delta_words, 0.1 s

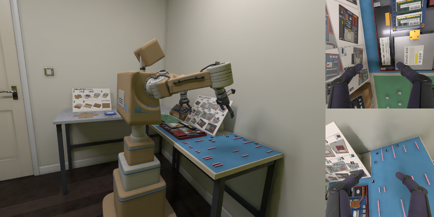R 419 187 930, 49 77 41, 26 32 -91, 76, tips 0 -47 146, 0 46 147. L 211 290 1296, 15 99 2, -92 15 -37, 80, tips 0 48 146, 0 -49 147. Base. Camera 400, 1 19 98, 100 -4 0

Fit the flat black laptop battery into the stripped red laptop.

R right 0 open 1t500499500i500501500 L left 17 up 28 away 54 tipaway 3 cw 3 tipright 8 close 1t500500500i500501500 B500500500
